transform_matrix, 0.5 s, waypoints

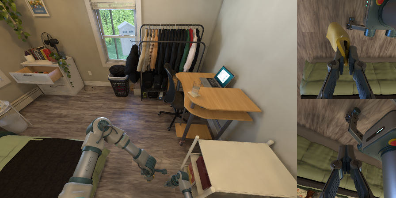R 335 -113 581, -6 45 -89, -85 -50 -19, 0. L 309 23 833, -4 -1 -100, -100 0 4, 7. Base. Head 5 40. Camera 88 7 1699, 76 7 -65, 9 -100 0
right matrix: 0.528 -0.847 -0.064 0.335 -0.744 -0.497 0.446 -0.113 -0.410 -0.188 -0.892 0.581; gripper: 0.000
left matrix: 0.002 -0.999 -0.035 0.309 -1.000 -0.002 -0.008 0.023 0.008 0.035 -0.999 0.833; gripper: 0.007
base: 0.000 0.000 0.000
head: 0.086 0.698

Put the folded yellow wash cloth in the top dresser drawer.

right matrix: 0.530 -0.846 -0.063 0.334 -0.743 -0.499 0.446 -0.114 -0.409 -0.189 -0.893 0.581
left matrix: 0.004 -0.999 -0.034 0.309 -1.000 -0.004 0.001 0.023 -0.001 0.034 -0.999 0.833; gripper: 0.005
base: 0.114 0.000 0.002
